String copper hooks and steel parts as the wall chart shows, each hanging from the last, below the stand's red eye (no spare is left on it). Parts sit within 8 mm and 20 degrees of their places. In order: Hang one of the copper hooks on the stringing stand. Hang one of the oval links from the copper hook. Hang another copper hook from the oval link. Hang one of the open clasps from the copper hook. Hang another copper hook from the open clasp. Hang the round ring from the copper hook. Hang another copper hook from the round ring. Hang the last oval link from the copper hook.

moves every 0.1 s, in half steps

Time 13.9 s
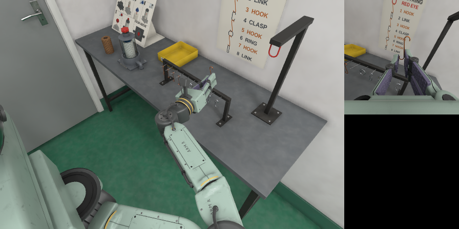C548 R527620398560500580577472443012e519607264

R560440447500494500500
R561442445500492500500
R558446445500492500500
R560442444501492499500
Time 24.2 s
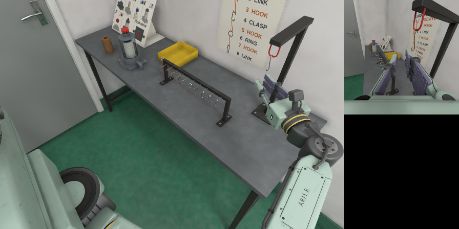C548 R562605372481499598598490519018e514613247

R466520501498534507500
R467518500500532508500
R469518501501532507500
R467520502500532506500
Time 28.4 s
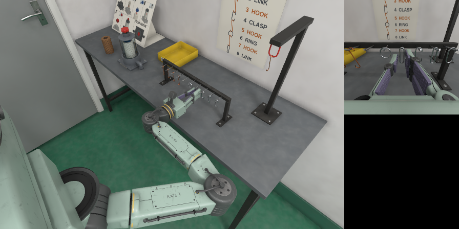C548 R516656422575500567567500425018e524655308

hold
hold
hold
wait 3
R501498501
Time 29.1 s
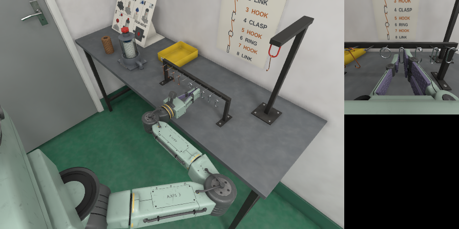C548 R516656422575500567567500425011e524655308

R501496501
R501494501
R500496500
R500496500
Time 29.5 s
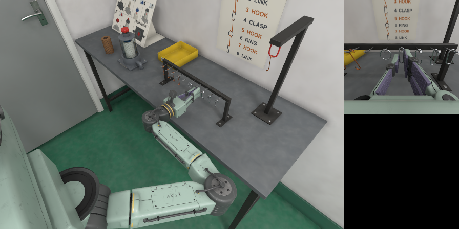C548 R516655422575500567567500425011e525655309

R499496499
R493496493
R487498485
R485498484
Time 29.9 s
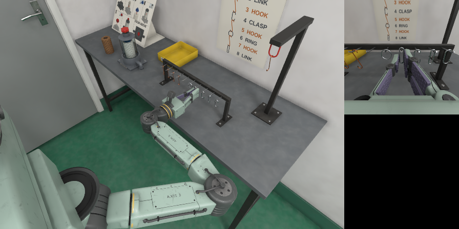C548 R514654420575500567567500425011e525655308

R484498485
R482500486
R485498484
R504476472500498500500
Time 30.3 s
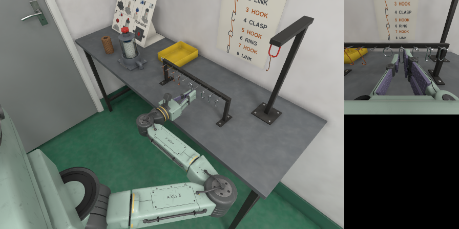C548 R511654417574500567567500426011e525655308

R526454458500496500500
R537442448500494500500
R540442446500492500500
R548442446
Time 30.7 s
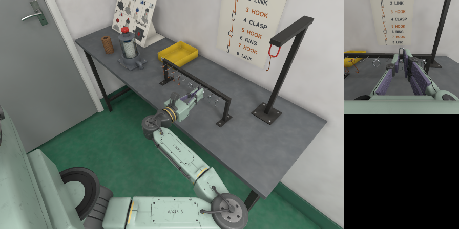C548 R519642406571500570570500429011e527649292

R558440445
R562440447
R568438447
R567438448
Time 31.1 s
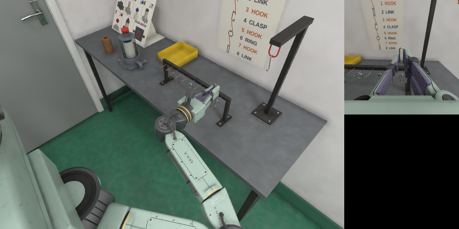C548 R531631396571500570570500429011e526641272

R565438450
R564438451
R565438453
R563438454
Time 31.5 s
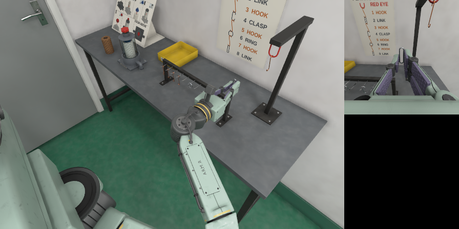C548 R546616384571500570570500429011e521634256

R563442454
R553456469500502500500
R539470487501504499500
R530480497501504499500
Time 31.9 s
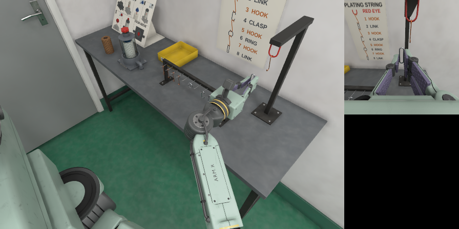C548 R556608379572500569569500428011e517628248

R527480497500504500500
R529478496500506500500
R527480497
R517490498500504500500
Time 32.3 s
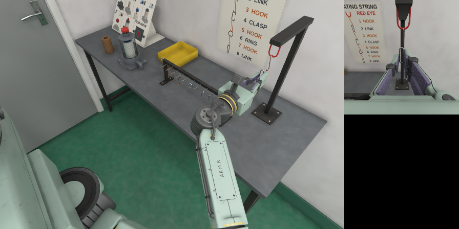C548 R562603378574500567567500426011e517625249

hold
hold
hold
R510502505
R516502509
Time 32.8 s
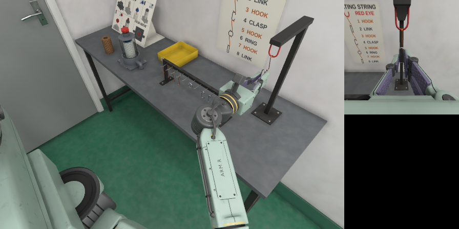C548 R562604378575500566566500425011e517625250

R516502512
R512500511
R511500509
R509502508
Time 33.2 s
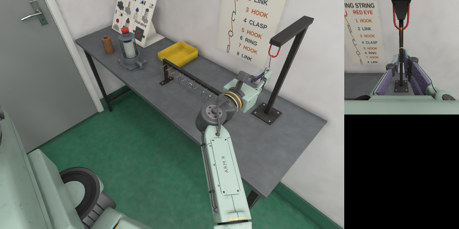C548 R565604380575500566566500425011e518625252

R505504506
R501506501
R500508500
R500508500
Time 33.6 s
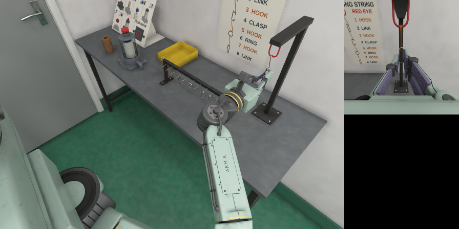C548 R566605381575500566566500425011e519626252

R499508501
R499506501
hold
hold
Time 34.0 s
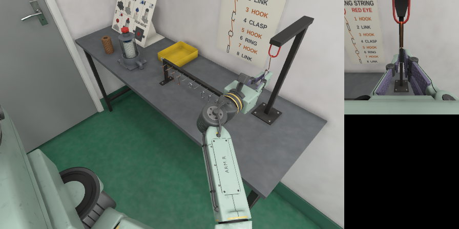C548 R566606381575500566566500425011e519627252

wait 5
R500502500
R501504501
hold
R500502500
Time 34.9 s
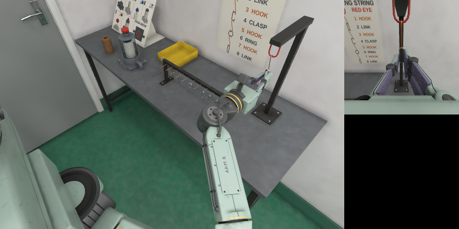C548 R566606381575500566566500425011e519627253

hold
hold
hold
R501502501500500500515
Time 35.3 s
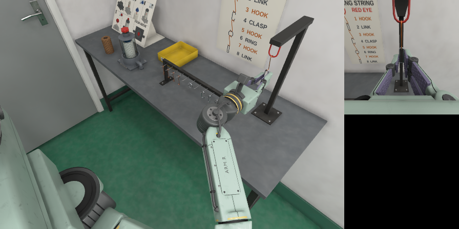C548 R566607381575500566566500425011e519627252

hold
hold
hold
hold
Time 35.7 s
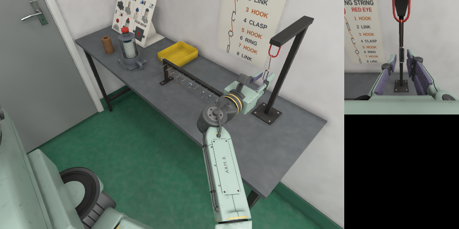C548 R566607381575500566566500425026e519628253

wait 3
R495500494
R491500490
R489498488
R491498490
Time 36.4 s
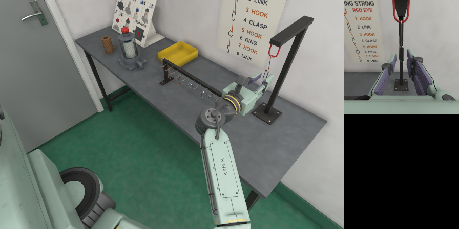C548 R565607380575500566566500425026e518628251

R488500489
R486500488
R484500488
R478500487
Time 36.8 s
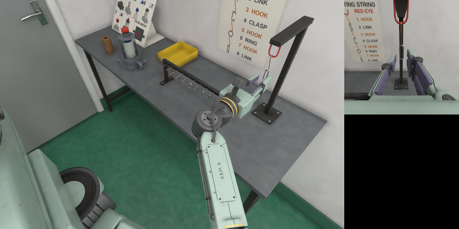C548 R562607378575500566566500425026e517627249

R474500486
R474500486
R484500491
hold
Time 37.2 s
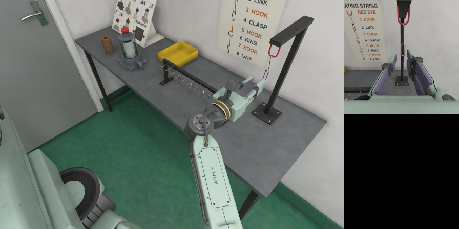C548 R557607375575500566566500425026e516627246

hold
hold
R473522521497498497500
R447546542495498497500
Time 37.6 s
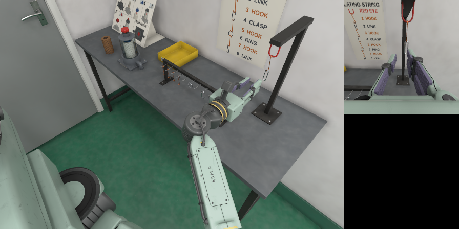C548 R553610377574500567567498426026e516628247

R435558553495498497500
R438556553496498496500
R438554553496498496500
R439554555495498494500
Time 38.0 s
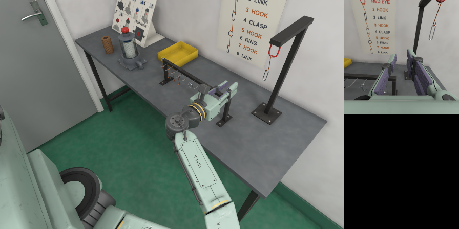C548 R540621389573500568568494427026e522632260

R439554552493498495500
R441554548495498497500
R439556549496498496500
R439558552496498496500
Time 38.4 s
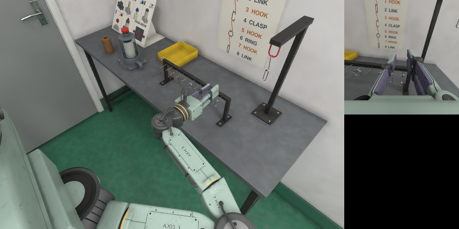C548 R527633400572499569569489428026e527635276

R441554551495498497500
R439552549493498495500
R438554550495498494500
R439554552496498496500
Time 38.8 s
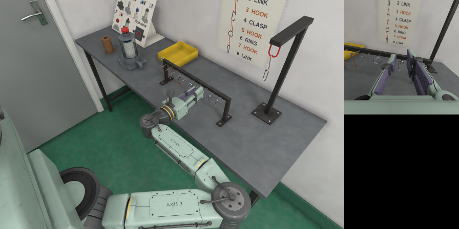C548 R515644410571499570569484429026e528640295

R445546555495500497500
R449540557493502495500
R453536556495504494500
R454536557496504496500
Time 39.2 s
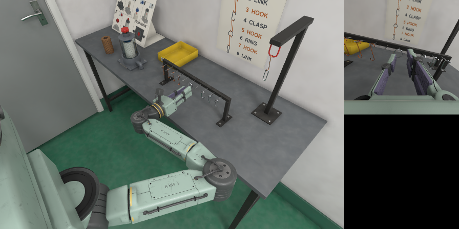C548 R505652421572500569567479429026e525644315

R454534560495504497500
R456534561493502495500
R453534561493502495500
R456534556496502496500
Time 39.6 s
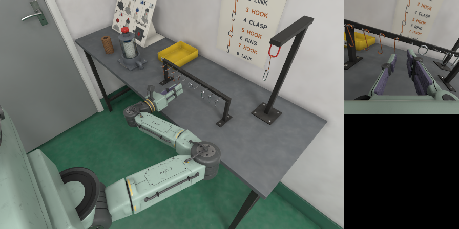C548 R494660435574500567565473428026e518648333

R477520537497502497500
R499506520
R511500512
R512502511
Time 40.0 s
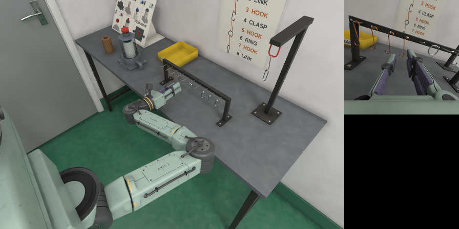C548 R494662440575500566564472428026e514650339

R512502511
R512500511
R515500511
R514500509
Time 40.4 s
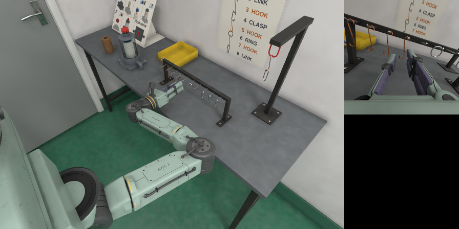C548 R496662442575500566564472428026e514649338

R508500506
hold
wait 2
R500500500500500500484
hold
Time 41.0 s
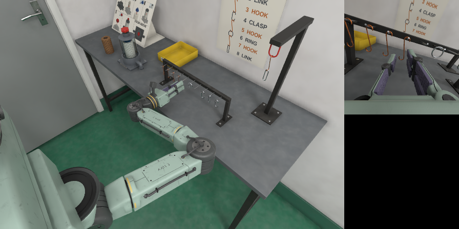C548 R498662443575500567564472428026e515649338

hold
hold
hold
hold
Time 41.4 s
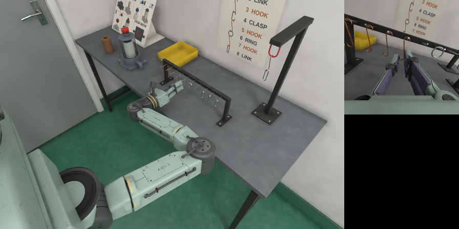C548 R498662443575500567564472428012e515649338

hold
R500500500500500500497
hold
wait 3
R500498500
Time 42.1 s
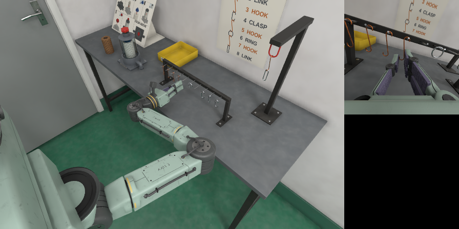C548 R498662443575500567564472428012e515649338

R500494500
R500492500
R499494499
R492496494
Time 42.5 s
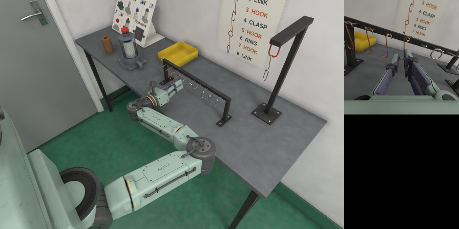C548 R497661443575500567564472428012e515649338

R484498488
R480500483
R478500482
R480500483
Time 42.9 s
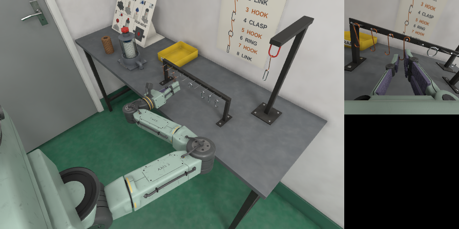C548 R493661439575500567564472428012e514649338

R484498479
R505484466500494500500
R525466453500488500500
R541456447500486500500
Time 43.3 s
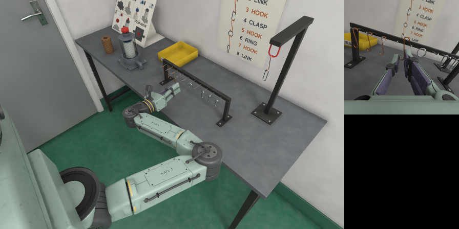C548 R495656431571500571568472432012e519647332

R542456448500486500500
R542458448500486500500
R544458447500486500500
R553458445500480500500
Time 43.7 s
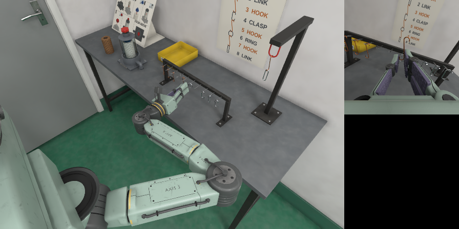C548 R504647420563500578575472440012e527639310

R561460442500474500500
R569460439500470500500
R573462437500468500500
R573462437500468500500
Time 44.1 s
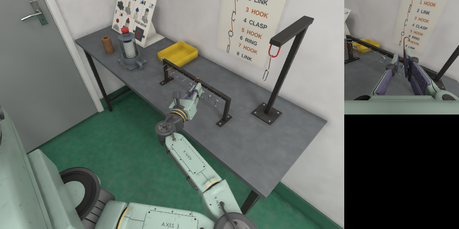C548 R518639407545500589586472457012e527630274

R573462435500468500500
R570460434500470500500
R573462435500470500500
R574460433500468500500
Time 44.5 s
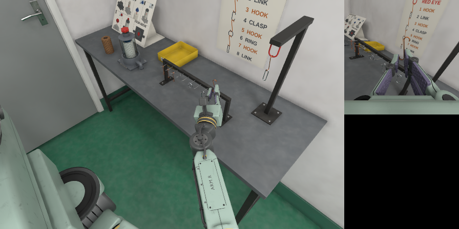C548 R531632395527501596593472474012e515625246

R572458433501468501500
R572458433503470500500
R566462441501470499500
R552474465500468500500
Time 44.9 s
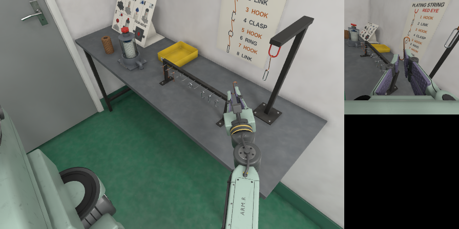C548 R546623381505500600596472495012e509629236

R536486489500466500500
R528494502500468500500
R530494500500468500500e533508549
R527492497500468500500e534502556
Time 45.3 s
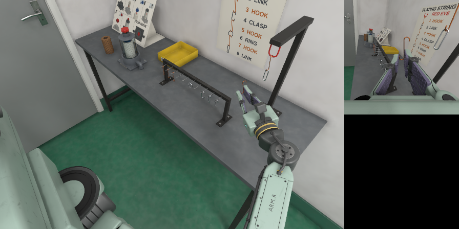C548 R554620379479500598594472521012e514631244

R526492499500466500500e533500561
R527496500500466500500e533500570
R528490499500468500500
R527492497500468500500
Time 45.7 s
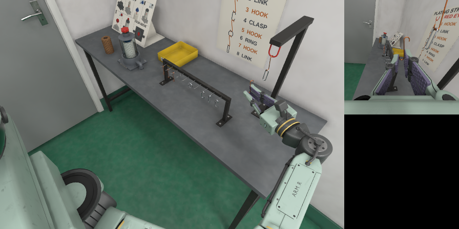C548 R560619378456500590586472542012e522631258

R527490497500468500500
R527496500500468500500
R525496501500470500500
R514496501500480500500
